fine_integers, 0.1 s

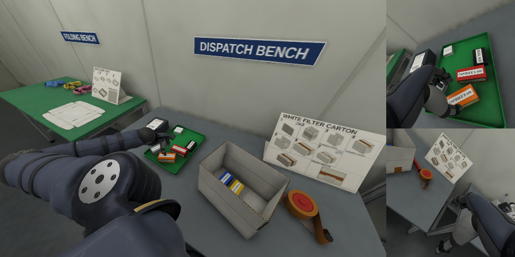R 360 -398 1127, 0 0 -100, 87 50 0, 96, tips 15 -12 123, 21 105 124, 4 107 125, -12 106 121, -28 104 102. L 278 546 867, 8 -7 -99, -65 -76 0, 55, tips 15 -11 125, 21 -82 126, 4 -82 125, -13 -83 122, -28 -85 109. Base. Head 53 39. Camera 102 68 1413, 47 61 -63, 79 -61 0
36009,-39758,112724,15723,27168,42,9600,1478,-1190,12283,2070,10526,12436,369,10651,12546,-1228,10646,12130,-2794,10416,10233,27827,54639,86727,29101,-10813,1526,5538,1505,-1139,12458,2122,-8193,12567,404,-8160,12484,-1284,-8266,12181,-2755,-8470,10941,0,0,0,9184,6861

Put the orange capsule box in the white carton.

35989,-39767,112716,15724,27169,43,9600,1483,-1206,12278,2063,10551,12447,373,10646,12551,-1223,10665,12125,-2788,10434,10226,27750,54699,85920,29100,-10812,1526,6094,1505,-739,12458,2122,-8594,12567,404,-8560,12584,-1284,-8666,12181,-2755,-8670,10941,-1,0,-2,9170,6862
